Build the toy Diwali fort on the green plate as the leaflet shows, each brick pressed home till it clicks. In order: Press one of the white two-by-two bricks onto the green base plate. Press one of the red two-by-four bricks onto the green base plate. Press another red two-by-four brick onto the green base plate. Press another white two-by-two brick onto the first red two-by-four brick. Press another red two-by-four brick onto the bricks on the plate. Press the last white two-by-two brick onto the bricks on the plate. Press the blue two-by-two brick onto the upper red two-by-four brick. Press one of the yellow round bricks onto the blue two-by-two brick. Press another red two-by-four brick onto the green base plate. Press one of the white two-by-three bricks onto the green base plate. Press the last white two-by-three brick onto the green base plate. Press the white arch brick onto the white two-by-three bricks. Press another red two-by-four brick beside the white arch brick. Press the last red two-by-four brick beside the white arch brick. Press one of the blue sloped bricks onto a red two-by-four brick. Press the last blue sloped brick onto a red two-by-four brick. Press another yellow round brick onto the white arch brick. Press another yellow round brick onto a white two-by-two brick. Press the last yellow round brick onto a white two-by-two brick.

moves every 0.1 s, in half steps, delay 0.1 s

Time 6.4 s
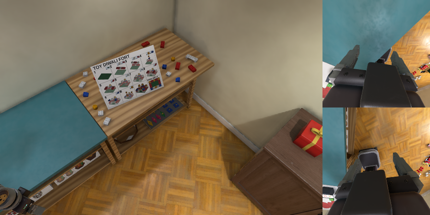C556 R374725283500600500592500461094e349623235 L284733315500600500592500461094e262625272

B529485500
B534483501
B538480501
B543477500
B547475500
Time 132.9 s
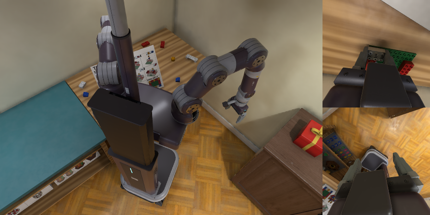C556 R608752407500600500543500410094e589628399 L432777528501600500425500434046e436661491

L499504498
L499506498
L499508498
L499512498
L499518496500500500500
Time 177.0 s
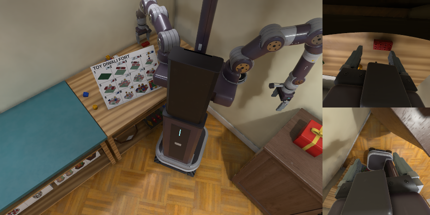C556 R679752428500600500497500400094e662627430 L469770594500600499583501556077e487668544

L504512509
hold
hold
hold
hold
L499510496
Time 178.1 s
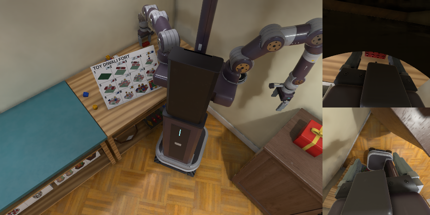C556 R679752428500600500497500400094e662628430 L471779597500600500580500560077e488680545

hold
hold
hold
L499500498500500500460
L499500498500500500460
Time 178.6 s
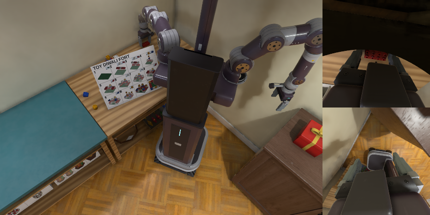C556 R679752428500600500497500400094e662628430 L471780597500600500580500560077e488681545

L499498498500500500460
L499498498502500499490
L499498498502500499490
L499498498500500500490
hold
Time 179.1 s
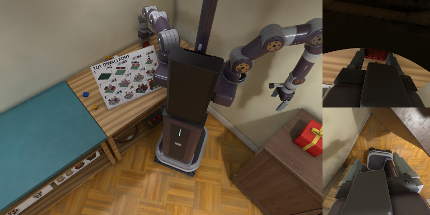C556 R679752428500600500497500400094e662628430 L471780597500600500580500560062e488681545

hold
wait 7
L497486493
L492476484500496500500
L474464465500486500500
L457458441500476500500
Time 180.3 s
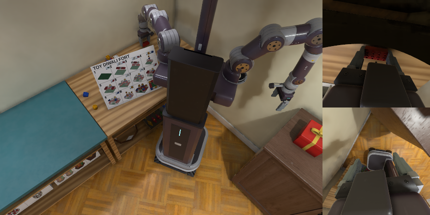C556 R679752428500600500497500400094e662627430 L470779596500600500580500560062e488677545

L442454426500464500500
L434458416497452499500
L433464412497446499500
L432470410498446501500
L433472408498446501500
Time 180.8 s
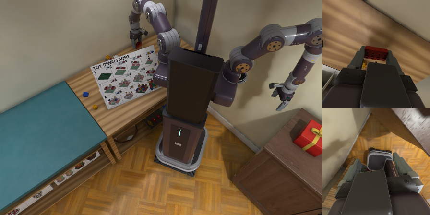C556 R679752428500600500497500400094e662628430 L455768577500600501552499585062e477658537

L433472407497446499500
L433474406497446499500
L431478406498446501500
L430482409498446501500
L431484408498446501500
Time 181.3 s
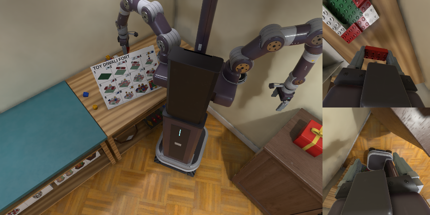C556 R679752428500600500497500400094e662628430 L436761552500600501504499600062e464647522

L429484407498444501500
L429484407498446501500
L429484407498446501500
L430486409498448501500
L434492416498456501500
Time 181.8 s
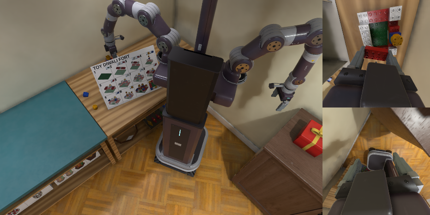C556 R679752428500600500497500400094e662628430 L417757528500600501455499589062e453644506

L443498427498468501500
L460512451498482501500
L479530474
L492552490
L495566498
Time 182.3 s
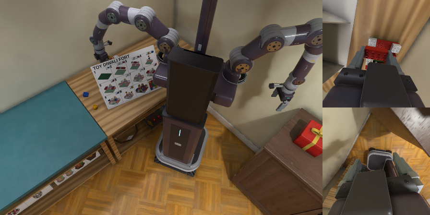C556 R679752428500600500497500400094e662628430 L405759512501600500434501575062e446649496

L498558501
L502538499
L502516499
hold
hold
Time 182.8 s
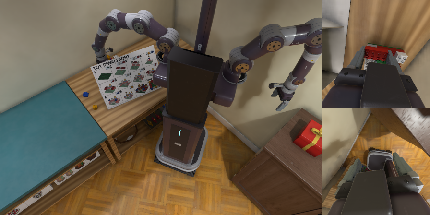C556 R679752428500600500497500400094e662628430 L404772511501600500434500575062e443659497

hold
hold
hold
L503500501
hold
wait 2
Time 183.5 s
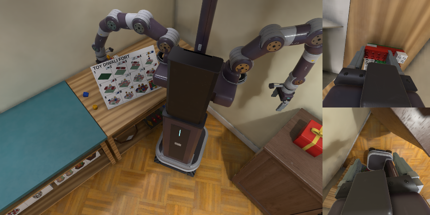C556 R679752428500600500497500400094e662628430 L404772512500600500434500575062e443659497

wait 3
L504500505500498500500
L507502508
L507502506
L506502504
L503504501
L502506499
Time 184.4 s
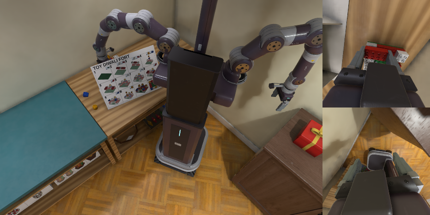C556 R679752428500600500497500400094e662628430 L405772513500600500434500575062e444659498

L500508500
L500510500
L499516498
L499520498
L499526498
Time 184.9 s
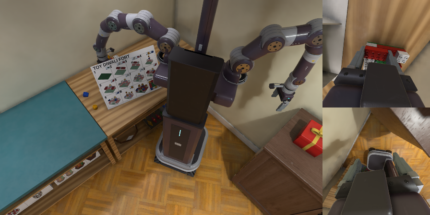C556 R679753428500600500497500400094e662628430 L405773513500600500434500575062e443661498

L499530498
hold
hold
hold
L500512500
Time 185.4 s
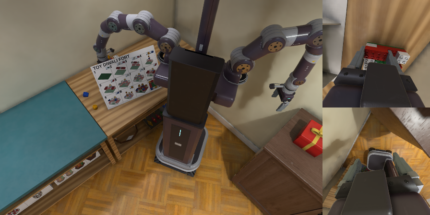C556 R679753428499600500497500400094e662628430 L405774513500600500434500575062e443662498

L502502499
L502500499
L501500497500500500514
L502500499500498500510
hold
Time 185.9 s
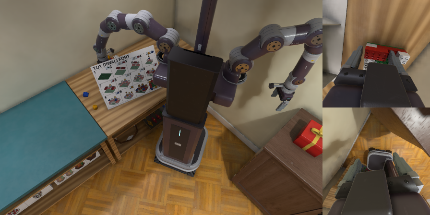C556 R679752428500600500497500400094e662628430 L405774513500600501433500575076e443660498

L500498500
hold
hold
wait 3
L502486499
L502468499
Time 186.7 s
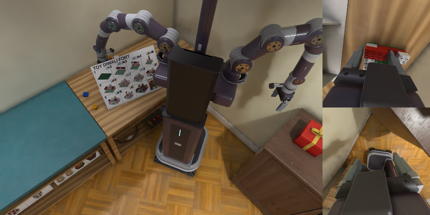C556 R679752428500600500497500400094e662627430 L406774513500600500433500574072e443661498

L500446500
L499432498
L499442498
L500458500
L501480502
